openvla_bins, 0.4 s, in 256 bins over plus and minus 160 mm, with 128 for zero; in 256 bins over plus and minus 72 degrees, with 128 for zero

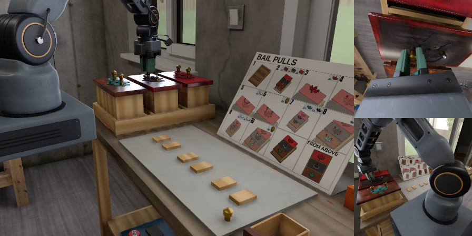R -111 -191 1161, 0 95 32, 76 21 -62, 17. Base. Camera 376, 0 -95 -32

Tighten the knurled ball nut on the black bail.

128 128 128 128 177 144 1 128 128 128
